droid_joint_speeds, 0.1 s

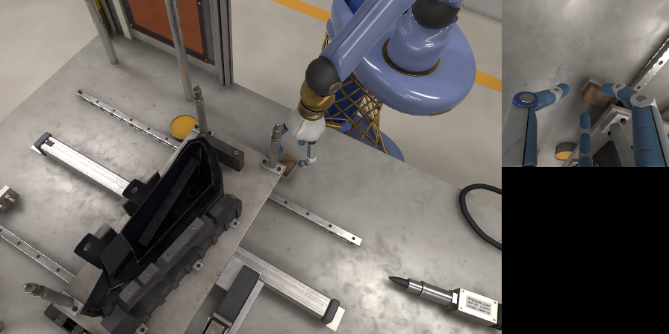R joints 49 29 -17 113 13 32 -24, 265 -407 869, 4 -13 -99, 64 -76 13, 57, tips 0 -36 147, 32 18 147, -32 18 147. Torso joints 505. Camera 696 -648 1669, -45 14 -88, 25 97 2

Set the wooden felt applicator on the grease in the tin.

[0.04, 0.16, 0.06, -0.03, 0.06, -0.13, -0.04, 0.60, 0.000, 0.000, 0.000, 0.000, 0.000, 0.000, 0.000, 0.000, 0.000, 0.000]
